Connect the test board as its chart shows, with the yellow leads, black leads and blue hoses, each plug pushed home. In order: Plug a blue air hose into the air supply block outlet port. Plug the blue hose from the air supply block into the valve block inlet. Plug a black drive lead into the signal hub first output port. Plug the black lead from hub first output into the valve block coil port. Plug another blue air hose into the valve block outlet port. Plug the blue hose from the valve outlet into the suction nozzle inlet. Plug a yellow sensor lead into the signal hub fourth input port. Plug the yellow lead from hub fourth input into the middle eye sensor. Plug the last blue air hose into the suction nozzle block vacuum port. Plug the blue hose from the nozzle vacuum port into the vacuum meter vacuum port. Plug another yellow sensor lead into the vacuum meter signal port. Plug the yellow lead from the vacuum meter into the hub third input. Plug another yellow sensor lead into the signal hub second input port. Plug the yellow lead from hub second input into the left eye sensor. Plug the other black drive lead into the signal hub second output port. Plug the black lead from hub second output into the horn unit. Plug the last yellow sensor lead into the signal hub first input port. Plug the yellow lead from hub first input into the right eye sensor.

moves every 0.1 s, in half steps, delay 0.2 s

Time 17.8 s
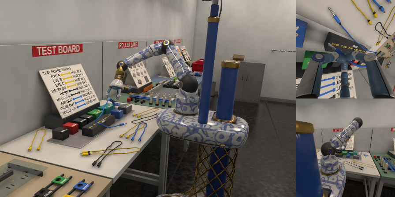C514 R448611657482586452471449419001t500492630i508502635m490501635e531523690

R500492582480500504500
R501508566484502505500
R500524548488500505500
R500534532490500503500t500508495i478490482m520493483
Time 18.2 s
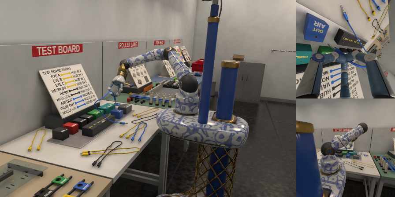C514 R447608678477576439474435429001t500492630i508502635m490501635e538537702

R498538522492500503500t500506496i481492485m517494486
R499532514
R502522506498502500500
R502510502
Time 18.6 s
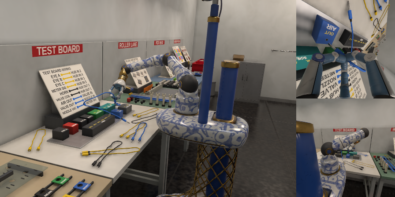C514 R447615683476571434476430433001t500492630i508502635m490501635e537546705

hold
R500500500
hold
hold
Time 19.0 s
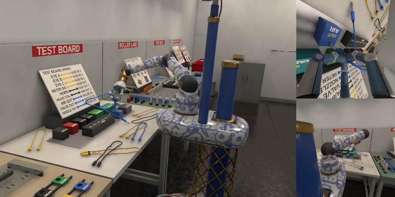C514 R447617683475571434475430434001t500492630i508502635m490501635e537547705

hold
hold
hold
hold
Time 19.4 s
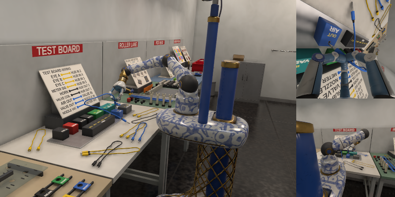C514 R447617683475571434475430433001t500492630i508502635m490501635e537546705

hold
hold
hold
R501496484505510490500
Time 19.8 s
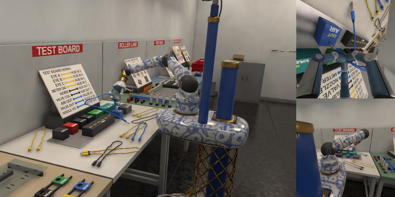C514 R447617683475571434475430433001t500492630i508502635m490501635e537546705

R502492468509522481500
R503488460514526477500i480491484m518494485
R501488462514526477500t500508495i479490482m520493483
R501490464514528479500t500509494i477490480m521492482
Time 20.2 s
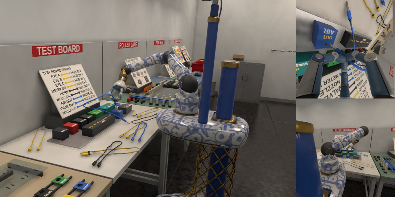C514 R448616678476578442458438434001t500492630i508502635m490501635e537537701

R503488462513530481500t500510493i477489479m522492480
R505488460513530481500
R503490462513530483500
R503490464513530483500
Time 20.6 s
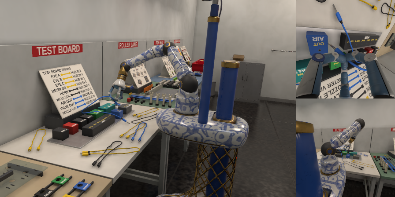C514 R448614670477587456435453440001t500492630i508502635m490501635e534522691

R503490464513530483500
R503490462513532485500
R501490462513532487500
R503488464515532489500
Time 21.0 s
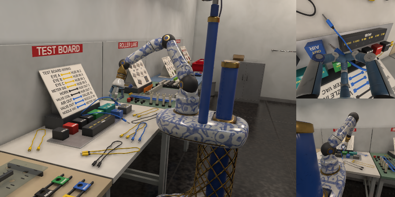C514 R449612662480593470417467454001t500492630i508502635m490501635e530510677

R503488462515532491500
R503490460515532491500
R503492462515534491500
R504490468513534493500
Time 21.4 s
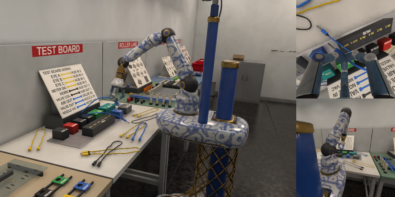C514 R450609653481597486406478474001t500492630i508502635m490501635e528502662

R504488472510534495500
R508490481506536494500
R511488489502536494500
R514486495500536494500
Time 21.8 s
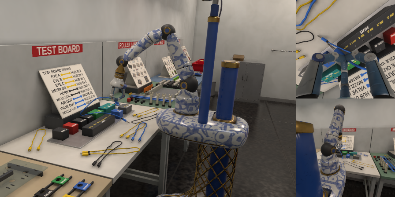C514 R451607647484599498401484499001t500492630i508502635m491501635e527498650

R516486499498536496500
R516486501498536496500
R516486503498538496500t500508495i478490482m520493483
R516486503498538496500t500506496i481492485m517494486
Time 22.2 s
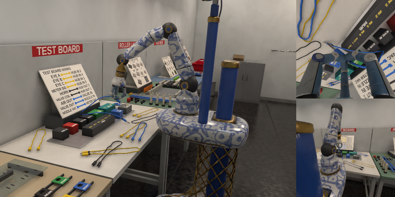C514 R454604647487599501404487527001t500493630i508502635m491501635e529496645

R516488503498536496500t500507495i479491483m519493484
R516488503498536498500t500506496i481491485m518494486
R516486503500536498500i481492485
R518486503500536496500t500507496i480491484m518494485
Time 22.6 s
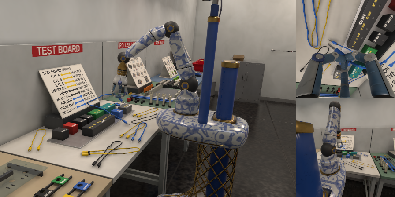C514 R457602647490599503416490553001t500492630i508502635m490501635e531494642

R516486501498538496500t500506496i481492485m518494486
R516486501500538498500
R514486503500536498500t500508495i479491483m519493484
R514486503500536498500t500509494i478490481m521492482
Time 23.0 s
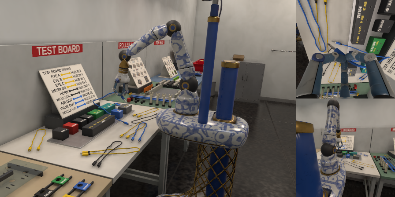C514 R461599648493600505435492575001t500492630i508502635m490501635e534493640

R516486503500538498500t500506496i481492485m518494486
R516486503502538498500
R514488503502536498500
R510494501502536498500
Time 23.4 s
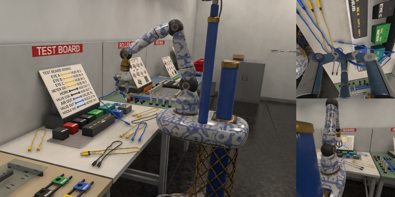C514 R464595648496600507459492591001t500492630i508502636m491501635e537492637

R506500498504538496500
R498506498504536494500
R492512495504536496500
R490514495506536496500e473510508
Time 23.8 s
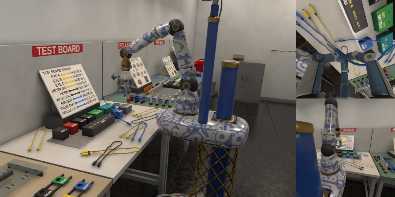C514 R465595648501600510486490599001t500492630i508502636m491501635e535492637

R490516495508536497500
R490516497508536497500
R488516495508536497500
R488516495508536497500
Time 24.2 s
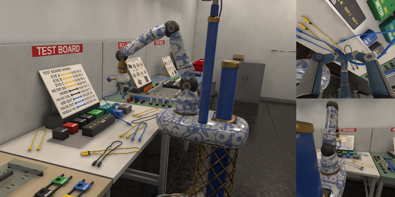C514 R462599648507599514514485598001t500492631i508502636m491501635e528495638

R488518495510536497500
R490518495510536499500
R488516493512536499500
R490516495512534499500
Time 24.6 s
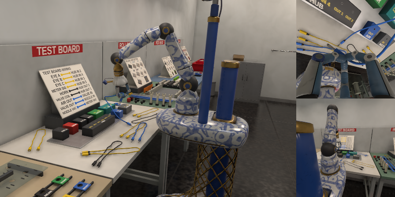C514 R460603647514597518540478589001t500492631i508502636m491501635e521498637

R490516499512534499500
R489514515514530495500
R487514533517526491500
R484512557519522485500
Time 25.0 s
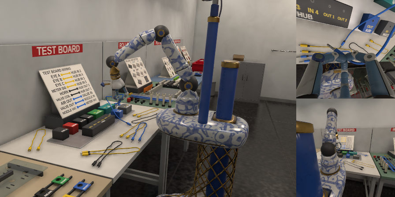C514 R458606648522595523560469573001t500492631i508502636m491501635e513503635

R480512577522516480500
R479514593522512478500t500507496i480491484m518494485
R478518601524510476500t500508495i478490482m520493483
R477520596524508478500t500510493i477489479m521492481
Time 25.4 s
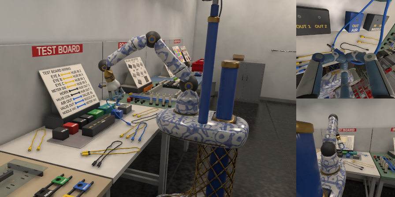C514 R454609665539586532564450558001t500492631i508502636m491501635e501514637

R473520586522506480500i476489478m522491480
R477522568517504483500
R482526549511502489500
R486524527506500494500
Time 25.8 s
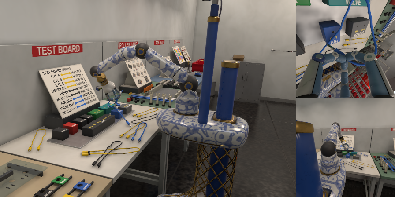C514 R450613682553575540558433547001t500492631i508502636m491501635e490527641

R491518511
R496508504t500509494i478490481m521492482
Rt500507496i481492485m518494486
hold
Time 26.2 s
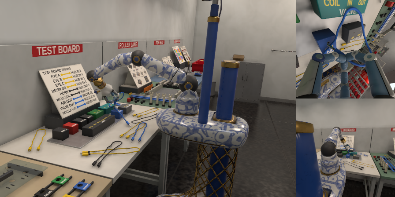C514 R447617688556571543556429543001t500492631i508502636m491501635e485538643

hold
R504506502e501500510
R506510506
R508510505
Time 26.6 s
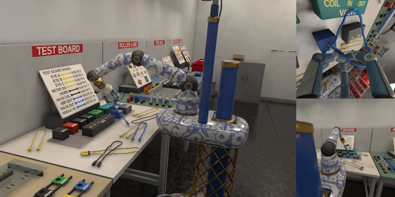C514 R447618688556571543556429544001t500492631i508502636m491501635e485538643

R510508501
R508506499
R506506500
R506508500
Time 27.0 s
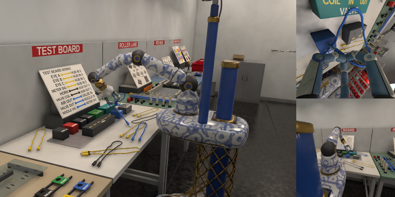C514 R449620689556571543556429544001t500492631i508502636m491501635e485538644

R504506498
R493502491493500508500
R483502485489500513500
R481502483487500515500i480491484
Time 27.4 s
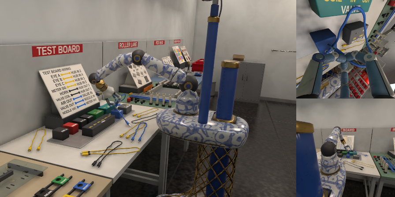C514 R449621688554573542557432545001t500492631i508502636m491501635e486537644

R481504483487500515500t500508494i480491483m519493484
R487504489t500509493i478490481m521492482
R496502498498500504500t500507495i480491484m518493485
Rt500508494i479490483m519493484
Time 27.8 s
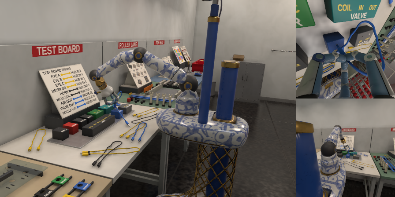C514 R445622685547580536563441550001t500493631i508502636m490502636e487534645

Rt500509493i478490481m521492482
Rt500510492i476489479m522491480
Rt500511492i476488478m523491479
hold
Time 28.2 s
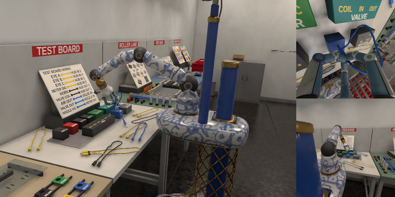C514 R445622685546581536564441550001t500493631i508502636m491502636e488534645

hold
Ri475488478
hold
hold
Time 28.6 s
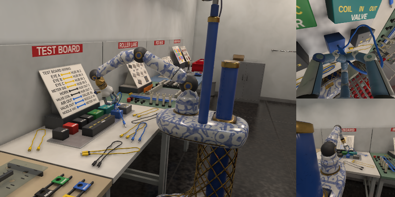C514 R445622685546581536564441550000t500493631i508502636m491502636e488534645

Rm523490479
hold
R498506498496500506500
R500512500491500513500
R500516500489500513500i475488477
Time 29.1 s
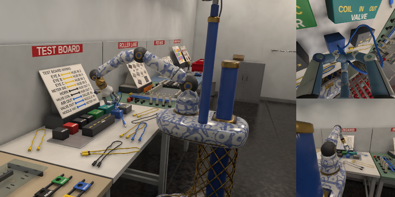C514 R445622684545582535565443550000t500493631i508502636m491502636e488533646

R500518500491500507500
R498518498496500504500
R500522498
R500526498
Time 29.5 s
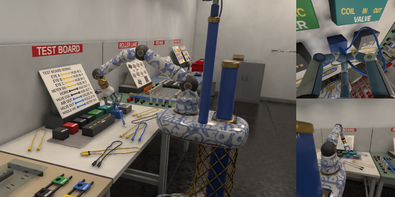C514 R445624685540586531568449553000t500494631i508503636m491502636e490530648

R500526498
R500526496
R500528496
R500528498
